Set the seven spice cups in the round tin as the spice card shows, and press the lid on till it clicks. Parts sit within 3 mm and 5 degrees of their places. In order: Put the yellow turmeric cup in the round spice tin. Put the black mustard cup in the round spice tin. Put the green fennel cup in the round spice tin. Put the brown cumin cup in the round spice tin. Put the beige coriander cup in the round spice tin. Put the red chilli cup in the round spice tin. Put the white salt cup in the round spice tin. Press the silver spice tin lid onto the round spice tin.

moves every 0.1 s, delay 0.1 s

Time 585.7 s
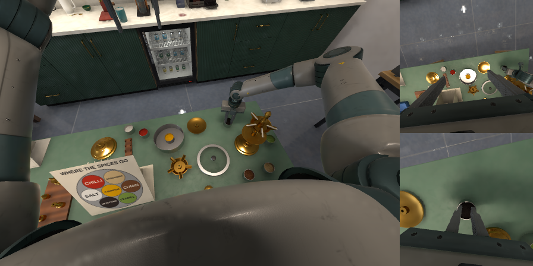C560 R546683377500600500599500487027e605563344 L444558396500600500598500520128e409525326 E488560

hold
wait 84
R500497499
R500492499
R497485499
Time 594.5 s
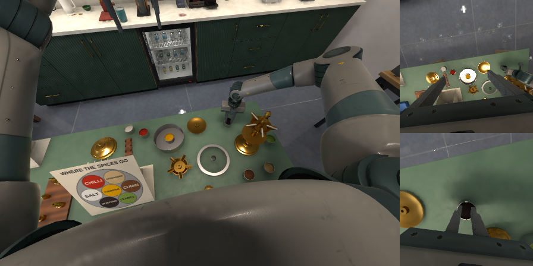C560 R546682377500600500599500487027e605562343 L444558396500600500598500520128e409525326 E488560

R494477499
R489470497
R483466494
R474464490
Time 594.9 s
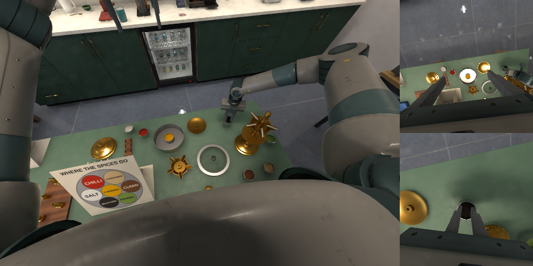C560 R544676376500600500599500487027e606558343 L444558396500600500598500520128e409525326 E488560

R466466486
R457469482e475486513
R450472477e469488515
R443475474e461491517
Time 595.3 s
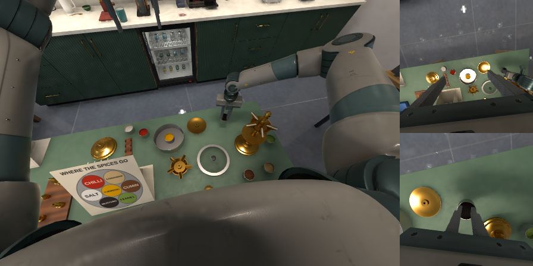C560 R533665372500600500599500487027e600553347 L444558396500600500598500520128e409525326 E488560

R438479471e454493518
R435484469
R434489468499499500500
R434493466499498500500
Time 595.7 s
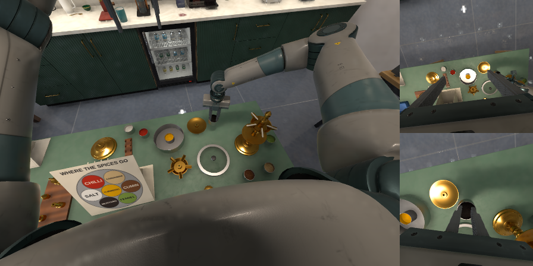C560 R516659365500600500599500487027e590551351 L445558396500600500598500520128e409525326 E488560

R434496465
R434497465500497500500e438505510
R435498465
R436500467500497501500
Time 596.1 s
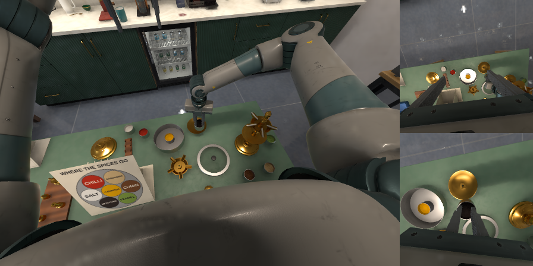C560 R495658355500600500599499489027e571552355 L445557396500600500598500520128e409524326 E488560

R437502468500497501500
R440504470500497501500
R443504473500497500500
R446505476
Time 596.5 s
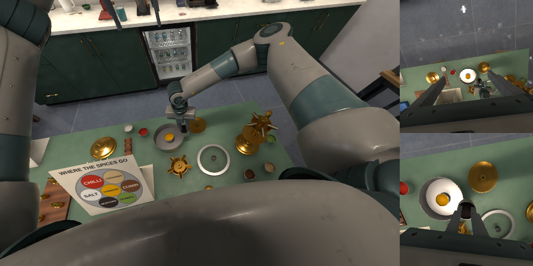C560 R473658344500600500600500492027e547555356 L445556396500600500598500520128e410524326 E488560

R450506478500498501500
R456508480500498501500
R463509483
R469510485
